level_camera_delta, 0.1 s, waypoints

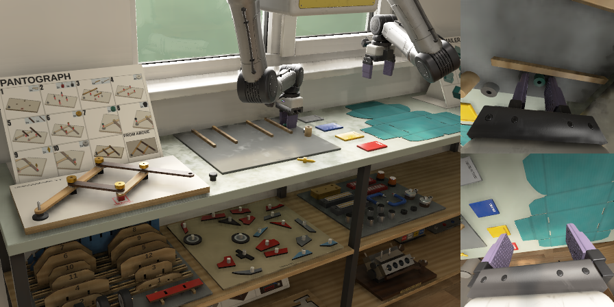R 548 411 1808, 0 100 0, 87 0 50, 94. L 221 577 1710, 1 100 0, -50 0 87, 31. Base. Camera 600, 1 38 93, 100 -2 0

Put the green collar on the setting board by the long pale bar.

R500500500500500500500 L500500500500500501469 B500500500
